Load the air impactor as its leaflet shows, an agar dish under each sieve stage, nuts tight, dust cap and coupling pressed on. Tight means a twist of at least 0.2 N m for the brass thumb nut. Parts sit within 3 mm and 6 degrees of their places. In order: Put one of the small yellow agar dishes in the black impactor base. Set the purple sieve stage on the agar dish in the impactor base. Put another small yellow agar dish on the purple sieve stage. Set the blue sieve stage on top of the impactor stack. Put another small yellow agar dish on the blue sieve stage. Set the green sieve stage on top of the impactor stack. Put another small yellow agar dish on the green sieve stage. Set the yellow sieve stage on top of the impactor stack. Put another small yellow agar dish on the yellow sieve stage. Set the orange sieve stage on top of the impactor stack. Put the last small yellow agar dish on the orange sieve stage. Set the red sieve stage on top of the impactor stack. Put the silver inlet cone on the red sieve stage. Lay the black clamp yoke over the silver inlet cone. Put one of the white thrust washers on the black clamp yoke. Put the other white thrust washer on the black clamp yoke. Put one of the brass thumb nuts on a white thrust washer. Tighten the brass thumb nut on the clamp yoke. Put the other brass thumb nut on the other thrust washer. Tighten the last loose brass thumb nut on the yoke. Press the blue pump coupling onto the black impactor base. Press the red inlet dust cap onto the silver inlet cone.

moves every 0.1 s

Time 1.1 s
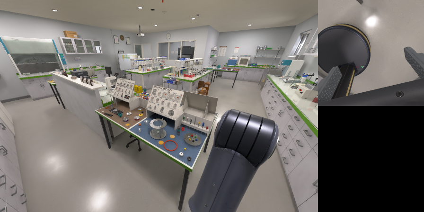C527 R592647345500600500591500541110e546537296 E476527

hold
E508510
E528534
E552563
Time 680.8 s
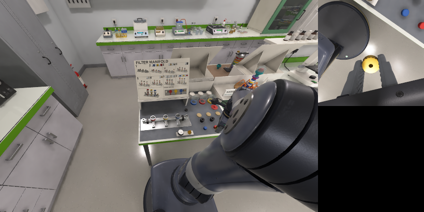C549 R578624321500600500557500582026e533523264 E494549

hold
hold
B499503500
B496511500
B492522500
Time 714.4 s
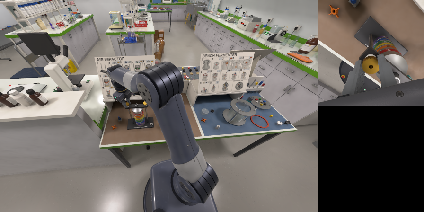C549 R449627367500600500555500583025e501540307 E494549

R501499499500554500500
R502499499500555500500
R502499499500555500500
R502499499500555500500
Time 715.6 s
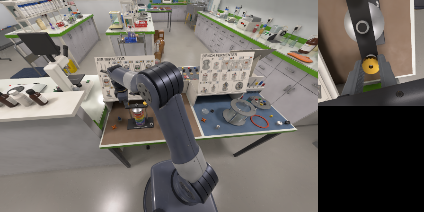C549 R449627367500600500508500400025e501540307 E494549

R501499499500555500500
R501499499500550500515
R501499499500532500512
R501499499500512500500
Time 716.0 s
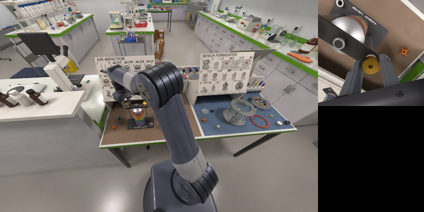C549 R449627367500600500443500418035e501540307 E494549

hold
hold
hold
R502499499500477500500
R502499499500454500500
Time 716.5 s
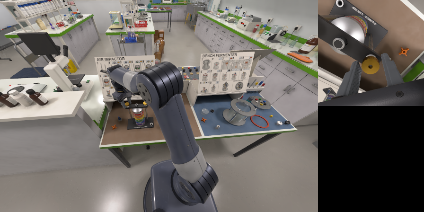C549 R449627367500600500453500412037e501540307 E494549

R502499499500446500500
R501500499500445500500
R501500499500445500500
R501499500500445500500
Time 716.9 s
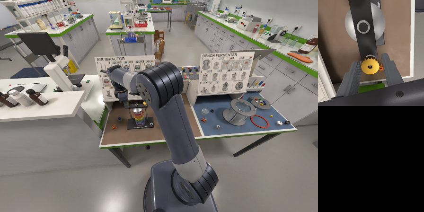C549 R449627367500600500532500405037e501539306 E494549

R502499500500444500500
R502499499500445500500
R501499499500446500500
R501499499500445500500
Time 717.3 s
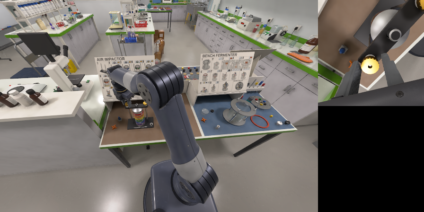C549 R449627367500600500592500461037e501539306 E494549

R501499500499445500500
R501499500499445500500
R501499499500445500500
R501499499500445500500
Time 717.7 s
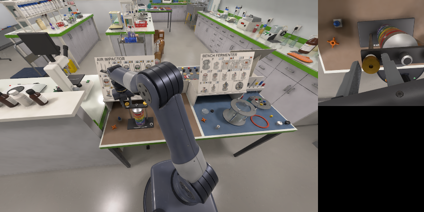C549 R449627367500600500591500540037e501539306 E494549

R501499499500444500500
R501500500500445500500
R502499500500445500500
R502499499500445500500
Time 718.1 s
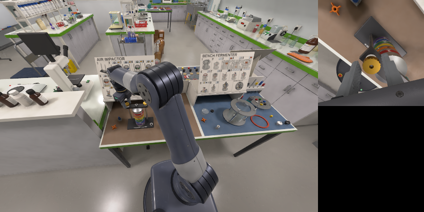C549 R449627367500600500541500591037e501540307 E494549

R501499499500445500500
R501499499500445500500
R501499500500446500500
R501499500500445500500
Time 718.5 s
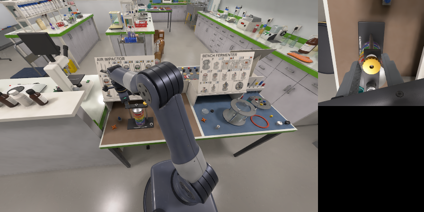C549 R449627367500600500451500587037e501539306 E494549

R501499500500445500500
R502499499500445500500
R502499499500444500500
R502499499500445500500
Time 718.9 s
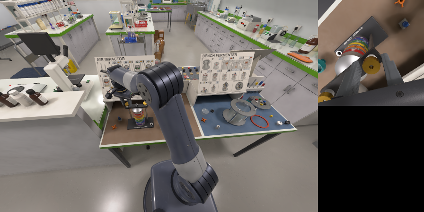C549 R449627367500600500403500523037e501539306 E494549

R501500499500445500500
R501500499500449500500
R501499499500468501500
R502499500500489501500
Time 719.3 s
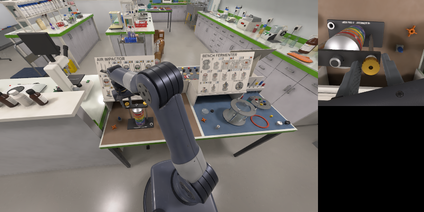C549 R449627367500600500409500459037e501539306 E494549

R502499500500498500500
R501499499500500500480
hold
hold
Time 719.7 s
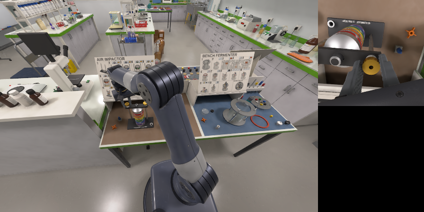C549 R449627367500600500411500455025e501539306 E494549

hold
hold
hold
R501499500500523500500
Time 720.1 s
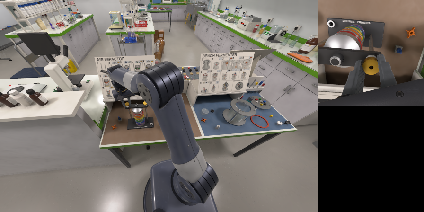C549 R449627367500600500409500459024e501539306 E494549

R501499500500546500500
R501499500500554500500
R502499500500555500500
R502499500500555500500
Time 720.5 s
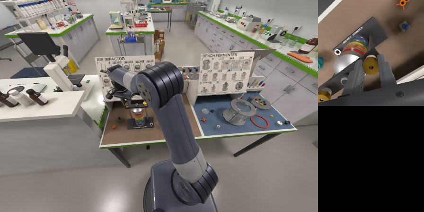C549 R449627367500600500407500538024e501539306 E494549

R502499500500555500500
R502500499500555500500
R503500499500556500500
R503499499500555500500
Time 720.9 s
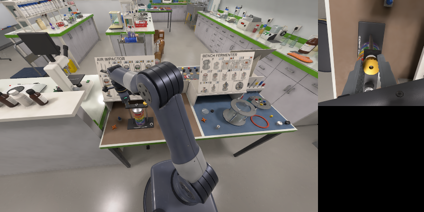C549 R449627367500600500465500594024e501539306 E494549

R503499499500556500500
R503499499500554500500
R503499499500555500500
R503499498500555500500
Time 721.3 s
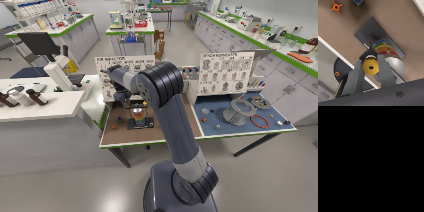C549 R449627367500600500545500589024e501540306 E494549

R503499498500555500500
R503499498500555500500
R503499498500556500500
R502499498500556500500
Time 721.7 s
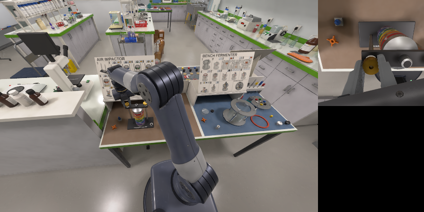C549 R449627367500600500596500527024e501539306 E494549

R502499498500555500500
R502499498500555500500
R502499498500555500500
R501499498500555500500
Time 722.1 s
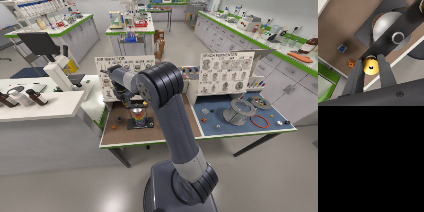C549 R449627367500600500590500457024e501540306 E494549

R501499498500556500500
R501499498500555500500
R501500498500554500500
R501500498500555500500
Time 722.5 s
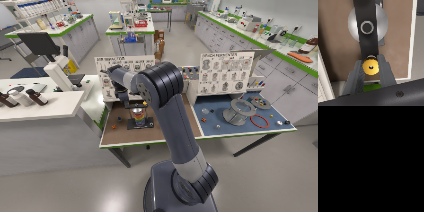C549 R449627367500600500519500402024e501540307 E494549

R501500498500555500500
R501500498500555500500
R501500499500552500515
R501500499500533500513
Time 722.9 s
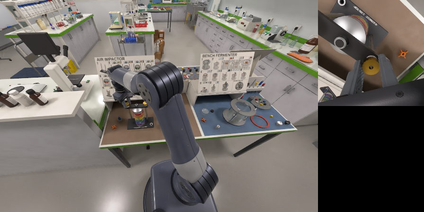C549 R449627367500600500445500416032e501540307 E494549

hold
hold
hold
hold
R501499499500477500500
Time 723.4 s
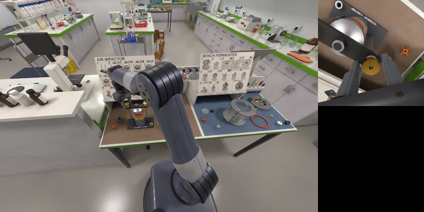C549 R449628367500600500445500416037e501540307 E494549

R501499499500454500500
R501499500500446501500
R502499500500445501500
R502499499500445500500
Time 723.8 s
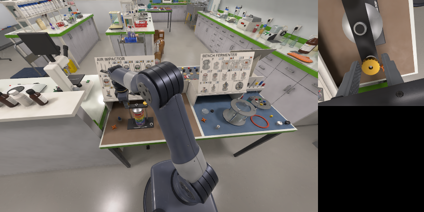C549 R449627367500600500523500403037e501539307 E494549

R501499499500445500500
R501499499500445500500
R501499500500445500500
R501499499500445500500
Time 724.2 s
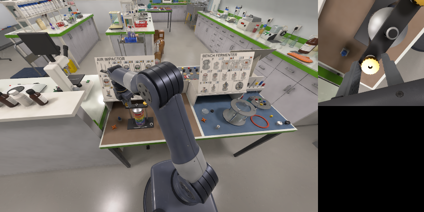C549 R449627367500600500587500452037e501540307 E494549

R501499499500446500500
R502499499500445500500
R502499500500445500500
R501499500500446500500
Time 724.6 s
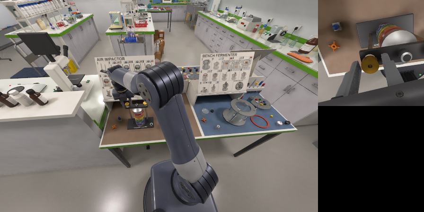C549 R449627367500600500595500532037e501539306 E494549

R501499500500445500500
R501499499500445500500
R501499499500445500500
R501500499500445500500
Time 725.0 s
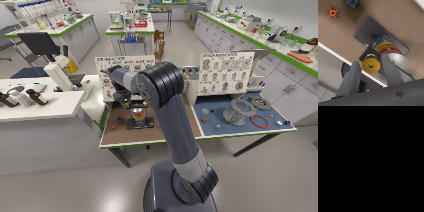C549 R449627367500600500542500591037e501539306 E494549

R501500500500445500500
R501499499500445500500
R501499499500445500500
R501499499500444500500
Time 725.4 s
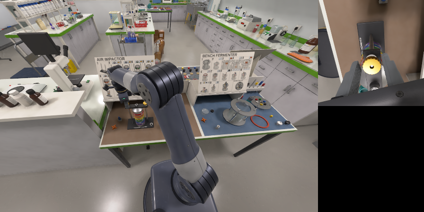C549 R449628367500600500461500592037e501539306 E494549

R502499500500444500500
R502499500500445500500
R501499499500446500500
R501499499500445500500
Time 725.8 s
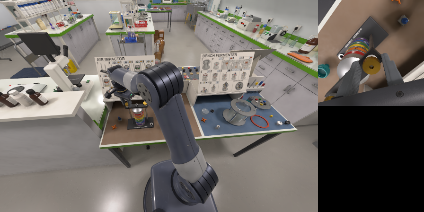C549 R449627367500600500406500533037e501540307 E494549

R501499499500445500500
R501499500500445500500
R501499500500449500500
R501499499500468500500
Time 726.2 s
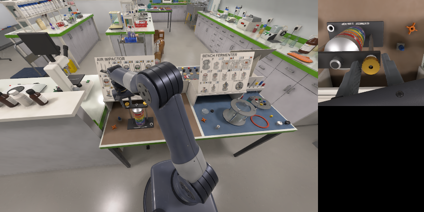C549 R449627367501600500409500459037e501540307 E494549

hold
R502499499500498501500
R502499500500500501480
hold
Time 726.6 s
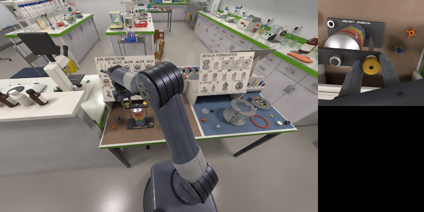C549 R449627367500600500411500455027e501539306 E494549

hold
hold
hold
hold
R501500499500523500500
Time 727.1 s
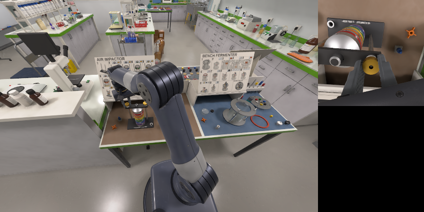C549 R449627367500600500411500455025e501539307 E494549

R501500499500546500500
R502500499500555500500
R502500499500555500500
R502500499500555500500
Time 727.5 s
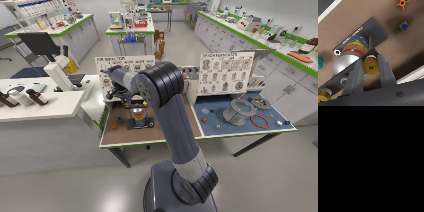C549 R449627367500600500408500538024e501539306 E494549

R502500500500555500500
R503500500500554500500
R503500499500555500500
R503500499500556500500
